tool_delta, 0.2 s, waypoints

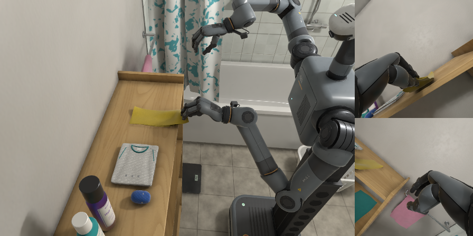R 99 589 992, -42 91 -4, -91 -42 -8, 25, tips 17 26 124, 25 67 124, 6 68 124, -14 68 121. L 29 683 701, -82 56 11, 55 83 -7, 0, tips 15 -38 125, 24 -52 125, 6 -53 125, -13 -48 121. Camera 724, 0 71 70, 100 0 0

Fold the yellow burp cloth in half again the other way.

R500500500t500499500i500500500m500500500r500500500 L499491473491500500500t504473489i499515494m500508496r500500501
